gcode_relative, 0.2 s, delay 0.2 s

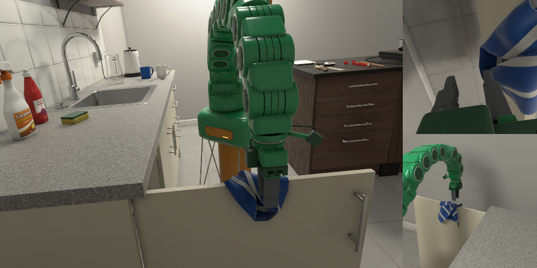R 605 525 877, 0 -1 -100, -71 -71 1, 35. Camera 1055 770 1214, -68 -64 -35, -66 74 -8

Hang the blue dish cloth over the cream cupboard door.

G91 G1 X-15.1 Y-2.0 Z39.7 A0.5 B0.1 C0.0 S62.5
